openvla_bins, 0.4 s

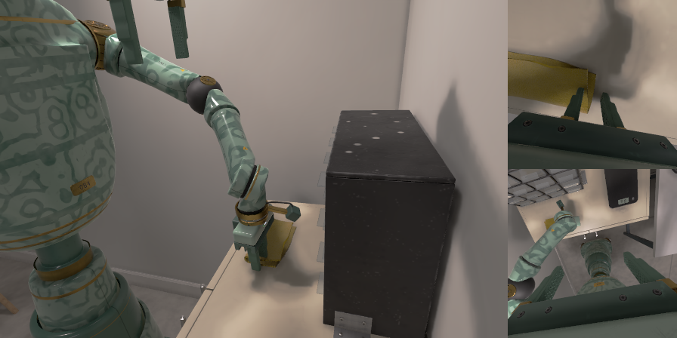R -137 -170 437, 7 92 39, -31 39 -87, 110. L 13 205 685, 12 87 48, -39 48 -78, 32. Camera 474, -8 -92 -38

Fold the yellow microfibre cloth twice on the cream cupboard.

128 128 128 128 128 128 255 129 134 130 128 126 127 73
